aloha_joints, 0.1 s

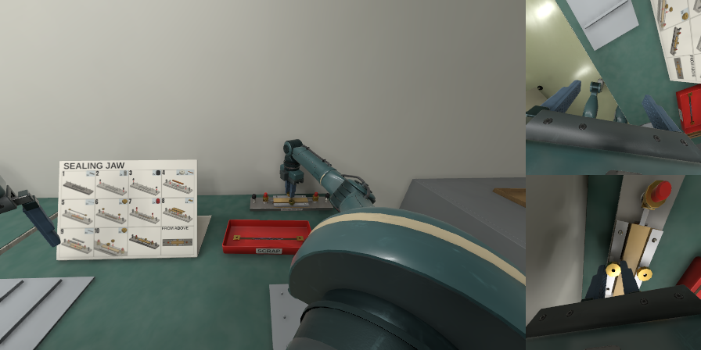R joints 37 67 -13 58 60 -101 91, 400 -654 877, -1 0 -100, -90 43 1, 25. L joints 113 17 -92 79 -69 98 -117, 479 43 1088, 0 0 -100, 0 -100 0, 110. Torso joints 352. Base. Head -51 28. Camera 86 -71 1309, 55 -69 -47, -78 -63 0
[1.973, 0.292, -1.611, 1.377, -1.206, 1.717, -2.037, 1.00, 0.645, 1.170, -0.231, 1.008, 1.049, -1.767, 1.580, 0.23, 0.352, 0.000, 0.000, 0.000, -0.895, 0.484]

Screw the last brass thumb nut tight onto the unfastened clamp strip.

[1.972, 0.293, -1.611, 1.377, -1.206, 1.717, -2.038, 1.00, 0.624, 1.146, -0.168, 1.018, 1.002, -1.785, 2.034, 0.17, 0.352, 0.000, 0.000, 0.000, -0.894, 0.484]
